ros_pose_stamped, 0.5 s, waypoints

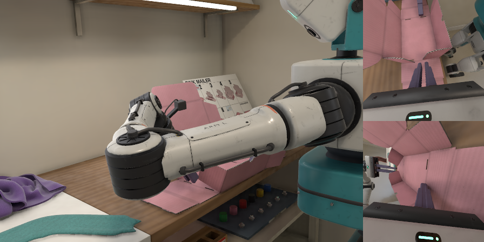R 383 -132 16, 6 82 -57, -3 -57 -82, 0. L 407 160 48, -1 -57 -82, -100 2 0, 11. Base. Camera -168 806 380, 67 -72 -20, -74 -67 -4
right_pose: {position: {x: 0.3825, y: -0.1317, z: 0.0159}, orientation: {x: -0.885, y: 0.029, z: -0.021, w: 0.464}}
right_gripper: {position: 0.0000}
left_pose: {position: {x: 0.4073, y: 0.1596, z: 0.0477}, orientation: {x: 0.669, y: -0.682, z: 0.207, w: 0.212}}
left_gripper: {position: 0.0105}
base: {forward: 0.0000, left: 0.0000, turn_left: 0.000}

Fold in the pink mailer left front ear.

right_pose: {position: {x: 0.3818, y: -0.1323, z: 0.0049}, orientation: {x: -0.891, y: 0.030, z: -0.017, w: 0.453}}
left_pose: {position: {x: 0.4225, y: 0.1755, z: 0.0304}, orientation: {x: 0.672, y: -0.687, z: 0.193, w: 0.196}}
left_gripper: {position: 0.0686}
base: {forward: 0.0001, left: 0.0000, turn_left: 0.000}
